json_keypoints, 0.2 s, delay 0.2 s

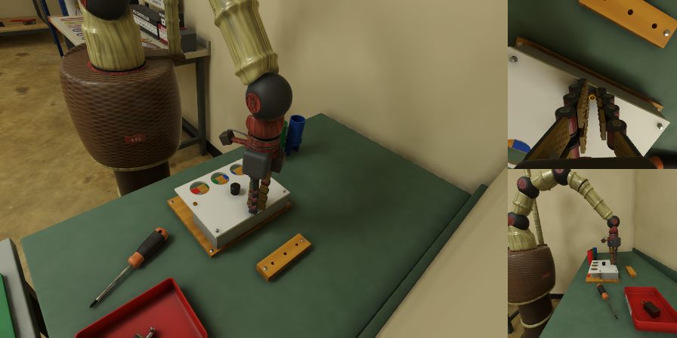R 632 234 84, 0 0 -100, 72 -70 0, 9. Base. Camera 1033 8 581, -68 36 -64, 40 91 9
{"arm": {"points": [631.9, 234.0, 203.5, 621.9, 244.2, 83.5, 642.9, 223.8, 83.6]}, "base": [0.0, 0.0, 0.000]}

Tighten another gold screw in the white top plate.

{"arm": {"points": [628.9, 233.0, 203.4, 630.8, 245.8, 83.4, 626.4, 219.2, 83.5]}, "base": [0.2, -0.1, 0.000]}
